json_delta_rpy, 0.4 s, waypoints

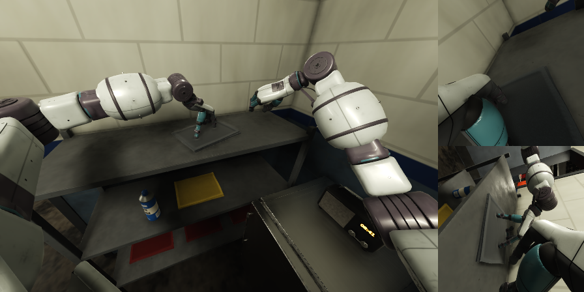R 774 146 1345, 56 40 -73, -51 85 7, 23, tips 21 28 153, 22 88 155, 9 54 93. L 702 383 1224, 0 0 -100, -99 17 0, 85, tips 21 14 152, 22 -129 153, 8 -54 93. Head 25 33. Camera 118 38 1562, 76 35 -54, 42 -91 0

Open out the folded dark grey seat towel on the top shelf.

{"right": {"position": {"x": -0.1, "y": 0.2, "z": 0.0}, "thumb": {"thumb_x": 0.3, "thumb_y": 0.2, "thumb_z": 0.2}, "index": {"index_x": 0.1, "index_y": -0.6, "index_z": 0.6}, "middle": {"middle_x": 0.0, "middle_y": 0.0, "middle_z": 0.1}}, "left": {"position": {"x": 0.1, "y": -0.1, "z": -2.3}, "rotation": {"roll": 0.0, "pitch": -0.1, "yaw": 0.0}, "thumb": {"thumb_x": -0.1, "thumb_y": -0.3, "thumb_z": 0.1}, "index": {"index_x": -0.1, "index_y": -0.1, "index_z": 0.0}, "middle": {"middle_x": 0.0, "middle_y": 0.0, "middle_z": -0.1}}}
